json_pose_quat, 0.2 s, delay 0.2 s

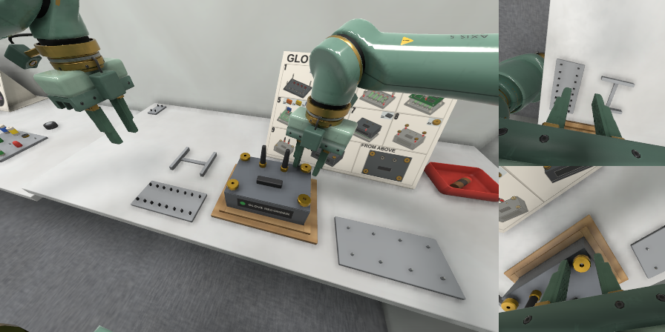R 536 -31 914, 0 0 -100, -35 -94 0, 37. L 449 352 992, 0 0 -100, 100 0 0, 32. Base. Camera 236 22 1184, 68 19 -70, 27 -96 0
{"right": {"position": [0.536, -0.031, 0.914], "rotation": [0.002, -0.984, 0.176, 0.002], "gripper": 0.037}, "left": {"position": [0.449, 0.352, 0.992], "rotation": [0.000, -0.706, -0.708, 0.001], "gripper": 0.032}, "base": [0.000, 0.000, 0.000]}

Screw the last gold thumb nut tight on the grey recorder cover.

{"right": {"rotation": [0.002, -0.984, 0.176, 0.000]}}
